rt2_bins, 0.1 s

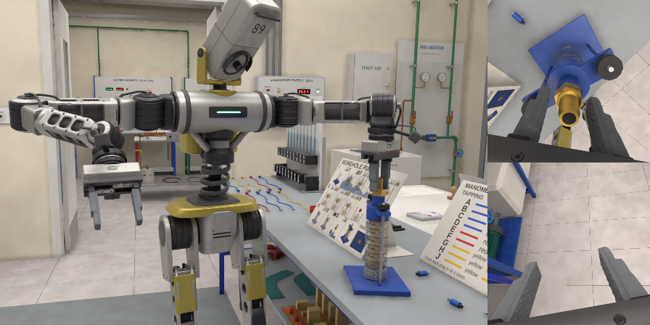R 454 -360 257, 72 1 -69, 1 -100 0, 65. L 403 309 267, 0 0 -100, 31 -95 0, 41. Base. Camera 1283 -461 476, -91 40 -13, 40 92 1

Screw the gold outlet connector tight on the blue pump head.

0 128 128 128 128 128 128 104 126 129 140 128 128 126 161 128 128 128
